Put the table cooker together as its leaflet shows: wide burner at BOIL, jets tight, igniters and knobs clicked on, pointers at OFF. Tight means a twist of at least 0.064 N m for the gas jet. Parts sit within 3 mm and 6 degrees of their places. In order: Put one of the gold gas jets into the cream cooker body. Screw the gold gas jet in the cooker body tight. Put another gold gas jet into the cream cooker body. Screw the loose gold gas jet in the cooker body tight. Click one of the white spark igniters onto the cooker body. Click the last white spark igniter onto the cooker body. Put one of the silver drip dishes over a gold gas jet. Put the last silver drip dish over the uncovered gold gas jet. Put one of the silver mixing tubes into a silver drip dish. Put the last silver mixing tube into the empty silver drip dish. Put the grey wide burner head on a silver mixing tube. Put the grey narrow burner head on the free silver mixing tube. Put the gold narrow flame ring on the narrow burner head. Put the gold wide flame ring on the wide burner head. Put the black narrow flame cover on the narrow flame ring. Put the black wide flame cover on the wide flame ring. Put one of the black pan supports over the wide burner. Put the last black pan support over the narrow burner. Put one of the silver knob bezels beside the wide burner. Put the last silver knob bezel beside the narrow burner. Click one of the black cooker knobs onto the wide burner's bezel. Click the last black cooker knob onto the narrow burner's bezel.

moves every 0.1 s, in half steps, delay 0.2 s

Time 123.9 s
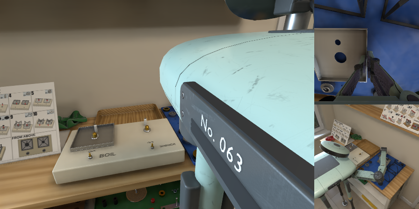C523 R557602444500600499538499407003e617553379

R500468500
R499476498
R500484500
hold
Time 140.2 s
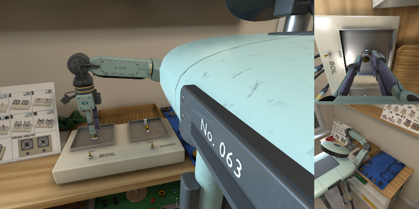C523 R434584394500600500481500598026e521540410

R500510500
hold
hold
R500500500500500500514
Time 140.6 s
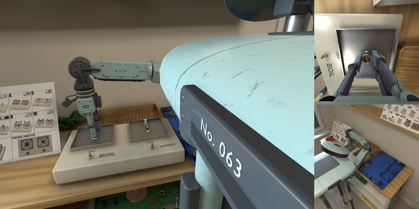C523 R434587394500600500481500598026e522541411

R500500500500500500508
hold
hold
R500496500
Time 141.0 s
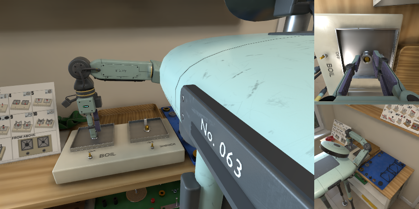C523 R434587394500600500481500598034e522541411

R500486500
R500470500
R502452499
R508440504
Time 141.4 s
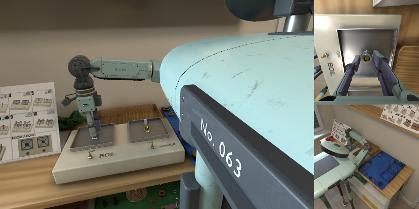C523 R434585394500600500481500598034e522541410

R533450524
R563472547502500499500
R582492560
R589498563503500501500
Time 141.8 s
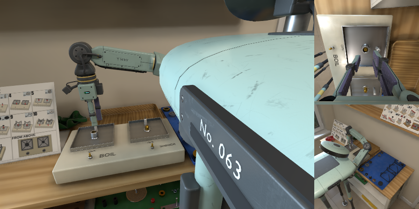C523 R439575397500600500481500598034e524537409

R590502562
R592502563
R589502563
R589502563502500499500
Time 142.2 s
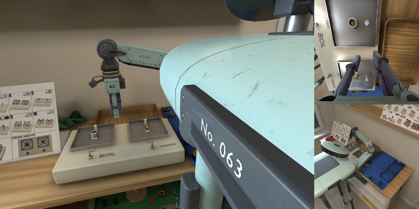C523 R458574410499600502481498598034e543538412

R589504560
R589502560502500499500
R588502561502500499500
R588502561502500499500
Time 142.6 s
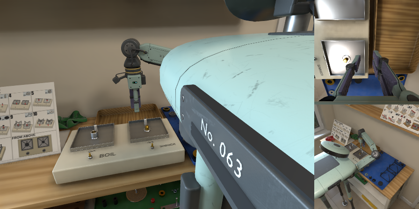C523 R477575423499600502481497598034e561541412

R589502563502500499500
R587502564e562496474
R587502564502500499500e560492471
R589502563504500499500
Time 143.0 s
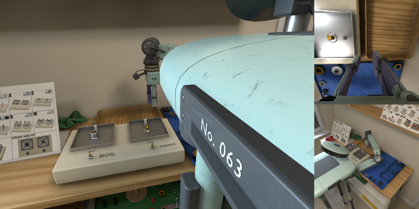C523 R495575436499600503481496598034e575545410

R589504563
R589502563
R587500560502500499500
R589502560
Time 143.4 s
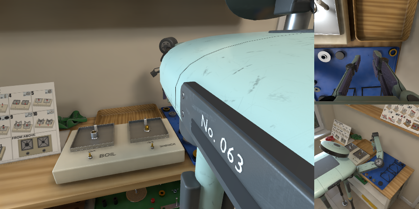C523 R514576450499600505481495598034e587545404

R588504561503500501500e528488474
R588502561e522482475
R587500560504500499500
R590502562
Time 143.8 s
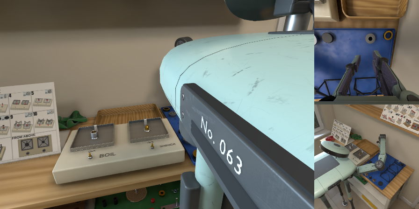C523 R533576463498600506481494598034e594546400

R589502563
R589500563
R586502562503500498500
R587506564504500499500
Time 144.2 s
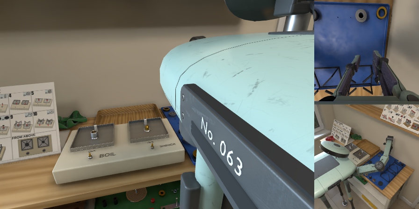C523 R552576476498600507481493598034e596547399

R582518560
R582530563
R573540561
R568548558
